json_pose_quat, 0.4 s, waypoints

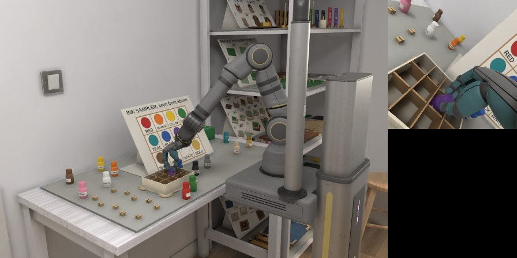R 399 215 74, 0 0 -100, 100 1 0, 16, tips 13 24 104, 18 51 105, 4 53 106. Base. Camera -504 1159 559, 62 -74 -25, -77 -64 -2
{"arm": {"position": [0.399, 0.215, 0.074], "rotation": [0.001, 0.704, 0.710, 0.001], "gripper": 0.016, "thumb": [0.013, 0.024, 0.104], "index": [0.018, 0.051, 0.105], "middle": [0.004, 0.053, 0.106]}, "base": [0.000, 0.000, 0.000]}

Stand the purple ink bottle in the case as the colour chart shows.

{"arm": {"position": [0.399, 0.215, 0.073], "rotation": [0.000, 0.704, 0.710, 0.000], "gripper": 0.015, "thumb": [0.012, 0.023, 0.104], "index": [0.018, 0.052, 0.105], "middle": [0.003, 0.053, 0.105]}}
